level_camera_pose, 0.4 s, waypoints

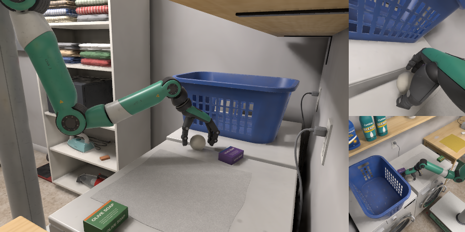R 108 387 927, 0 100 0, 98 0 20, 90, tips 21 3 153, 30 113 155, 6 113 154. Camera 425, 1 29 96, 100 -2 0
R527597482500600500598500520090t500500500i500500500m500500500

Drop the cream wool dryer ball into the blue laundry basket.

R527597482500600500598500520083t500506500i500494500m500494500
